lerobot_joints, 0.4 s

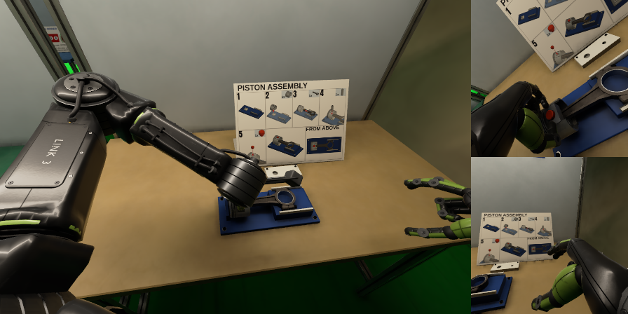R joints -9 55 23 132 75 -46 35, 429 -253 166, 35 66 -66, 91 -6 42, 86, tips 15 -4 125, 24 97 126, 6 97 126, -10 40 66, -21 39 59. L joints 106 30 -108 131 63 -97 127, 398 117 77, 2 2 -100, -90 -44 -3, 16, tips 17 -25 106, 17 -69 107, 6 -44 71, -10 -42 62, -22 -39 56. Torso joints 383. Base. Head 18 41. Camera 101 25 499, 71 24 -66, 32 -95 0
{"right_j1.pos": -9.5, "right_j2.pos": 55.1, "right_j3.pos": 22.6, "right_j4.pos": 132.0, "right_j5.pos": 74.7, "right_j6.pos": -46.1, "right_j7.pos": 35.2, "right_grip.pos": 89, "right_thumb_x.pos": 15.0, "right_thumb_y.pos": -3.6, "right_thumb_z.pos": 124.5, "right_index_x.pos": 23.8, "right_index_y.pos": 96.9, "right_index_z.pos": 125.5, "right_middle_x.pos": 6.3, "right_middle_y.pos": 97.3, "right_middle_z.pos": 125.8, "right_ring_x.pos": -9.7, "right_ring_y.pos": 40.1, "right_ring_z.pos": 65.7, "right_little_x.pos": -21.4, "right_little_y.pos": 39.4, "right_little_z.pos": 59.3, "left_j1.pos": 105.6, "left_j2.pos": 30.2, "left_j3.pos": -108.0, "left_j4.pos": 131.3, "left_j5.pos": 62.9, "left_j6.pos": -97.4, "left_j7.pos": 126.8, "left_grip.pos": 16, "left_thumb_x.pos": 17.3, "left_thumb_y.pos": -25.4, "left_thumb_z.pos": 106.2, "left_index_x.pos": 17.1, "left_index_y.pos": -68.6, "left_index_z.pos": 107.4, "left_middle_x.pos": 6.3, "left_middle_y.pos": -43.6, "left_middle_z.pos": 71.0, "left_ring_x.pos": -9.9, "left_ring_y.pos": -41.6, "left_ring_z.pos": 61.9, "left_little_x.pos": -21.5, "left_little_y.pos": -39.0, "left_little_z.pos": 56.5, "t1.pos": 382.5, "forward.pos": 0.0, "left.pos": 0.0, "turn_left.pos": 0.0, "pan.pos": 18.5, "tilt.pos": 41.2}

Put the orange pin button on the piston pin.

{"right_j1.pos": -9.5, "right_j2.pos": 55.1, "right_j3.pos": 22.6, "right_j4.pos": 132.0, "right_j5.pos": 74.7, "right_j6.pos": -46.1, "right_j7.pos": 35.2, "right_grip.pos": 89, "right_thumb_x.pos": 15.1, "right_thumb_y.pos": -3.3, "right_thumb_z.pos": 124.6, "right_index_x.pos": 23.8, "right_index_y.pos": 97.8, "right_index_z.pos": 125.5, "right_middle_x.pos": 6.2, "right_middle_y.pos": 97.5, "right_middle_z.pos": 125.8, "right_ring_x.pos": -9.7, "right_ring_y.pos": 40.1, "right_ring_z.pos": 65.5, "right_little_x.pos": -21.2, "right_little_y.pos": 39.5, "right_little_z.pos": 59.3, "left_j1.pos": 106.5, "left_j2.pos": 30.0, "left_j3.pos": -106.8, "left_j4.pos": 131.9, "left_j5.pos": 64.6, "left_j6.pos": -98.3, "left_j7.pos": 127.0, "left_grip.pos": 11, "left_thumb_x.pos": 17.8, "left_thumb_y.pos": -29.6, "left_thumb_z.pos": 105.2, "left_index_x.pos": 18.1, "left_index_y.pos": -63.6, "left_index_z.pos": 106.5, "left_middle_x.pos": 6.3, "left_middle_y.pos": -43.5, "left_middle_z.pos": 70.5, "left_ring_x.pos": -9.9, "left_ring_y.pos": -41.3, "left_ring_z.pos": 61.6, "left_little_x.pos": -20.6, "left_little_y.pos": -39.4, "left_little_z.pos": 56.0, "t1.pos": 382.5, "forward.pos": 0.0, "left.pos": 0.3, "turn_left.pos": 0.0, "pan.pos": 18.3, "tilt.pos": 41.1}
